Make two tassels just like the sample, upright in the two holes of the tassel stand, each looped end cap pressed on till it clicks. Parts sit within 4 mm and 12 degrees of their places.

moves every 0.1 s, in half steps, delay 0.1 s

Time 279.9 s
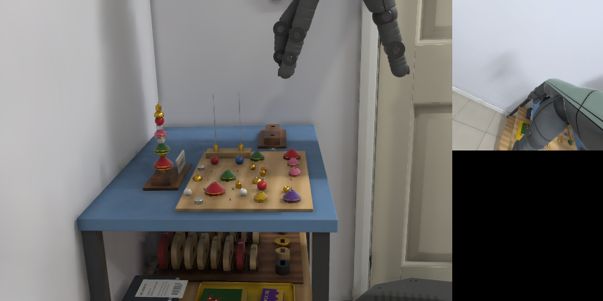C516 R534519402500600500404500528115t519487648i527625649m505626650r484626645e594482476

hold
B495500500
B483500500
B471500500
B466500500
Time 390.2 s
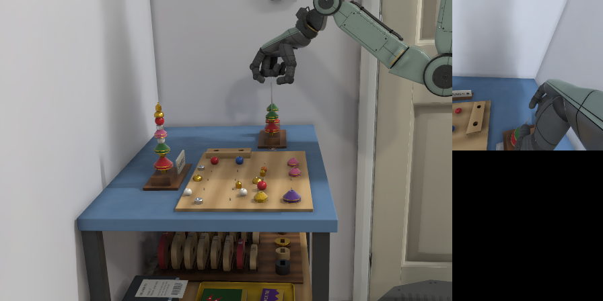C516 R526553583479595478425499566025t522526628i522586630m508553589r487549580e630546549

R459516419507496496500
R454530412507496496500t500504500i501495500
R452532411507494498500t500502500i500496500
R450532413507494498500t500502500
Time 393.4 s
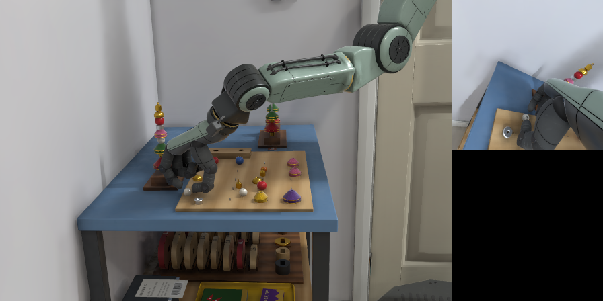C516 R475593491494600504415493552012t522534628i523578630m508553589r487549580e581525517

hold
R500502500
Rt500501500i500499500
Rt500505500i500495500
hold
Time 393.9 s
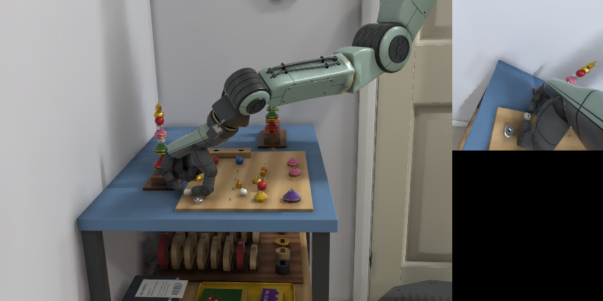C516 R475595491494600504415493552012t522534628i523578630m508553589r487549580e581525517

Ri501495500
Ri501495500
Rt500501500i501495500
Rt500501500i500495500
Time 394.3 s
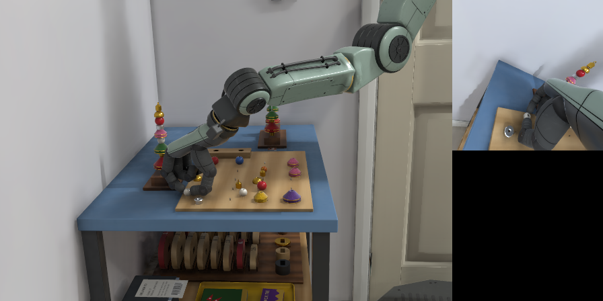C516 R475595491494600504415493552004t522539629i524571630m508553589r487549580e581525517

Rt500499500i499500500
Rt500501499i500499499m500500499r500500498
Rt500503498i500498498m500500496r500500496
Rt501504498i501496498
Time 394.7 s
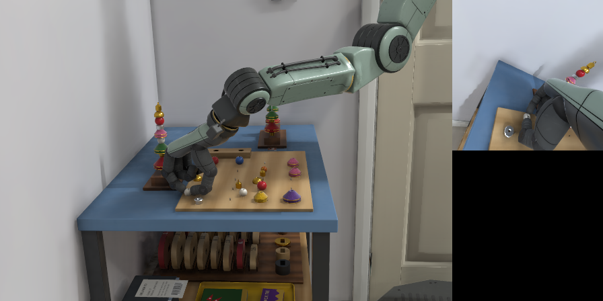C516 R475595491494600504415493552003t522539628i524570630m508553588r487549579e581525517

Rm500500496r500500496
Rm500500496r500500497
R500494500t500504499m500500496r500500497
R500486500m500500496r500500497
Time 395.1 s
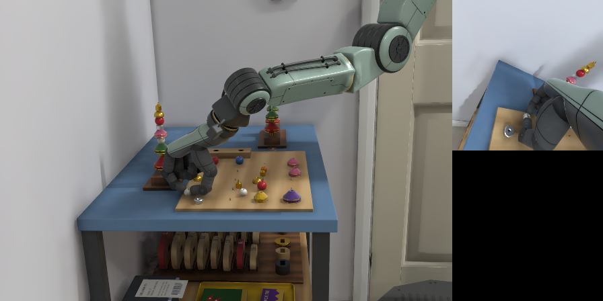C516 R475595491494600504415493552003t523539628i525569630m508553583r487549574e581525517

R500474500m500500496r500501497
R500464502
R500460500m500501497r500501497
R500466500
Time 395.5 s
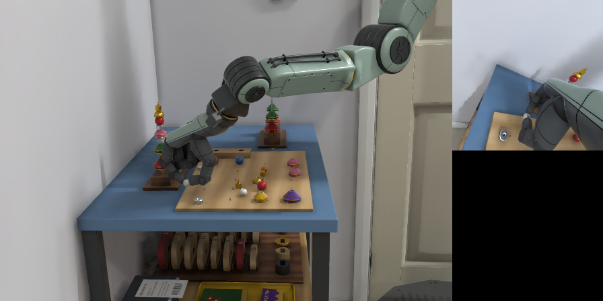C516 R475588491494600503415493552003t522540628i525569630m508553578r487550571e582526518

R500482500
Rr500502499
hold
hold
R507492514
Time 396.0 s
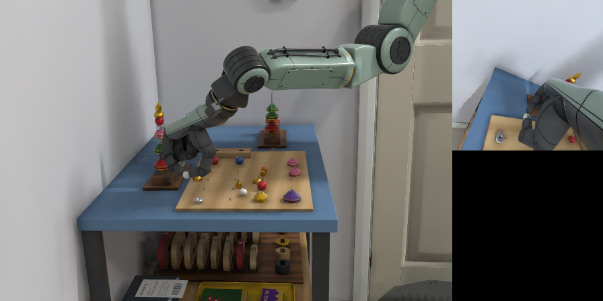C516 R475585491494600504415493552003t522540628i525569630m508554577r487552568e582526518

R515484531
R527478556
R534470577
R540466587
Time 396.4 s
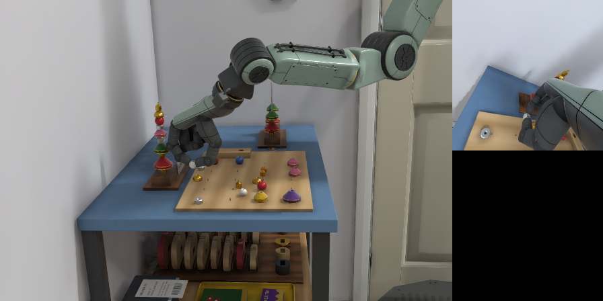C516 R478582497494600504415493552003t522540628i525569630m508554577r487552568e587530522

R539464588
R543464591
R545464592
R542462593
